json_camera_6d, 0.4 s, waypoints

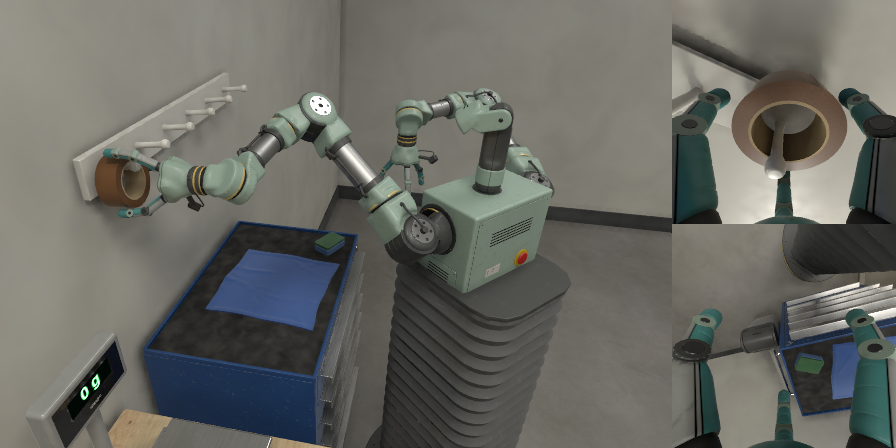R 215 -118 1535, -1 86 51, -83 27 -48, 142, tips 0 -82 147, 71 41 147, -71 41 147. L -436 -97 999, -98 -5 20, -7 99 -8, 132, tips 0 75 147, 64 -37 147, -64 -37 147. Camera 918, 1 -86 -51
{"right": {"position": [0.215, -0.118, 1.535], "rotation": [0.557, 0.427, -0.712, -0.831, 0.274, -0.485], "gripper": 0.142, "thumb": [0.000, -0.082, 0.147], "index": [0.071, 0.041, 0.147], "middle": [-0.071, 0.041, 0.147]}, "left": {"position": [-0.436, -0.097, 0.999], "rotation": [0.198, 0.090, 0.976, -0.070, 0.995, -0.077], "gripper": 0.132, "thumb": [0.000, 0.075, 0.147], "index": [0.064, -0.037, 0.147], "middle": [-0.064, -0.037, 0.147]}}

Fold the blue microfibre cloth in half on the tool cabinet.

{"right": {"position": [0.214, -0.118, 1.535], "rotation": [0.557, 0.428, -0.712, -0.831, 0.273, -0.485], "gripper": 0.118, "thumb": [0.000, -0.066, 0.146], "index": [0.056, 0.032, 0.146], "middle": [-0.056, 0.032, 0.146]}, "left": {"position": [-0.365, -0.089, 0.988], "rotation": [0.244, 0.088, 0.966, -0.002, 0.996, -0.090], "gripper": 0.132, "thumb": [0.000, 0.075, 0.147], "index": [0.064, -0.037, 0.147], "middle": [-0.064, -0.037, 0.146]}}
